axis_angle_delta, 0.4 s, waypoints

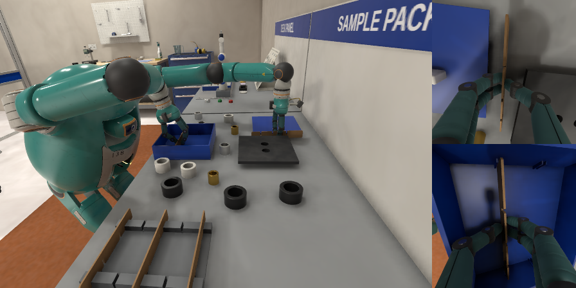R 319 104 875, 22 13 -97, 93 28 25, 7, tips 0 -11 143, 12 13 147, -12 12 146. L 674 280 873, -1 2 -100, 32 -95 -2, 0, tips 0 7 145, 12 -7 146, -12 -7 146. Base. Camera 780 -595 1247, -36 83 -43, 93 38 -5

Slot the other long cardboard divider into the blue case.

right position: -0.1 -0.1 1.4; rotation: 0.27 -0.79 0.54 0.1; gripper: 0.9; thumb: 0.0 -0.2 0.1; index: 0.0 -0.1 0.0; middle: 0.0 -0.1 0.0
left position: 0.0 0.0 0.0; thumb: 0.0 -2.3 -1.5; index: 0.0 1.8 -0.9; middle: 0.0 1.8 -0.9
base: 0.0 0.0 0.0
